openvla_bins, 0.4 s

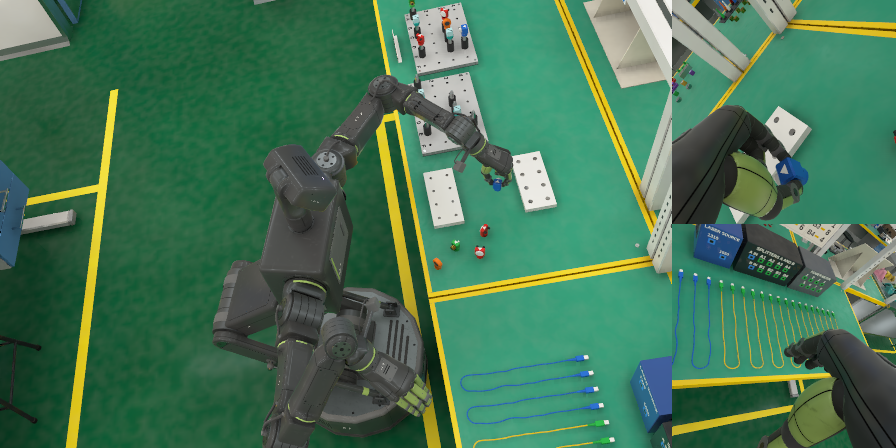R 141 347 1460, 19 53 83, 86 32 -40, 96, tips 15 -12 123, 21 106 124, 4 106 125, -13 107 122, -28 104 102. L 466 -120 1969, 19 53 83, -93 -17 32, 10, tips 15 -29 124, 15 -63 125, 6 -45 63, -10 -43 56, -22 -42 50. Camera 1750, -19 -53 -83

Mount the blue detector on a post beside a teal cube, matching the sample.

128 128 128 128 128 128 255 128 128 128 128 128 128 128 128 128 128 128 128 128 128 128 119 73 154 110 75 43 0 128 128 128 128 128 128 128 128 128 128 128 128 128 128 128
